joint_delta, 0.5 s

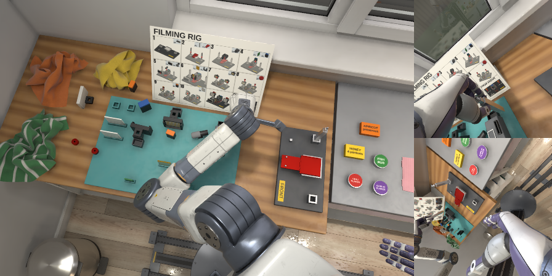R joints 39 64 -60 111 -58 65 -100, 365 -130 278, -47 88 4, 19 15 -97, 96, tips 15 -12 123, 21 106 124, 4 106 125, -13 107 122, -28 104 102. L joints -21 29 21 134 13 -88 39, 367 425 194, 0 0 -100, -79 -61 0, 4, tips 16 -33 124, 16 -59 125, 7 -45 63, -10 -43 56, -22 -42 51. Torso joints 902. Base. Camera 15 219 1139, 21 23 -95, 74 -68 0

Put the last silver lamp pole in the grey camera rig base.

R500501500501501500500500 L657429231510306362595496t501487496i502514495m500500500r500500500l501501500 B500500500
